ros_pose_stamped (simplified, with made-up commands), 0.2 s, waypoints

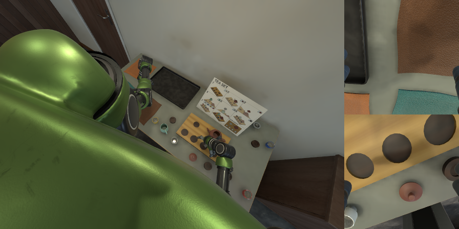R 334 -58 125, 1 0 -100, -34 -94 0, 126, tips 0 -74 145, 12 73 146, -12 73 146. L 443 595 141, 0 0 -100, -100 0 0, 126, tips 0 75 145, 12 -74 147, -12 -74 147. Base. Head 37 65. Camera 81 39 967, 33 25 -91, 61 -80 0
right_pose: {position: {x: 0.3341, y: -0.0580, z: 0.1252}, orientation: {x: 0.985, y: -0.173, z: 0.004, w: 0.002}}
right_gripper: {position: 0.1261}
right_thumb: {thumb_x: 0.0000, thumb_y: -0.0735, thumb_z: 0.1451}
right_index: {index_x: 0.0115, index_y: 0.0726, index_z: 0.1464}
right_middle: {middle_x: -0.0115, middle_y: 0.0726, middle_z: 0.1463}
left_pose: {position: {x: 0.4428, y: 0.5948, z: 0.1413}, orientation: {x: 0.707, y: -0.707, z: 0.000, w: 0.001}}
left_gripper: {position: 0.1261}
left_thumb: {thumb_x: 0.0000, thumb_y: 0.0752, thumb_z: 0.1454}
left_index: {index_x: 0.0115, index_y: -0.0741, index_z: 0.1465}
left_middle: {middle_x: -0.0115, middle_y: -0.0741, middle_z: 0.1465}
base: {forward: 0.0000, left: 0.0000, turn_left: 0.000}
head: {pan: 0.651, tilt: 1.140}

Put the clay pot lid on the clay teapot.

right_pose: {position: {x: 0.2881, y: -0.0473, z: 0.1196}, orientation: {x: 0.997, y: -0.083, z: 0.000, w: -0.001}}
right_gripper: {position: 0.1252}
right_thumb: {thumb_x: 0.0000, thumb_y: -0.0741, thumb_z: 0.1451}
right_index: {index_x: 0.0115, index_y: 0.0733, index_z: 0.1464}
right_middle: {middle_x: -0.0115, middle_y: 0.0732, middle_z: 0.1464}
left_pose: {position: {x: 0.4431, y: 0.5951, z: 0.1410}, orientation: {x: 0.707, y: -0.707, z: 0.000, w: 0.001}}
base: {forward: -0.0002, left: -0.0005, turn_left: 0.000}
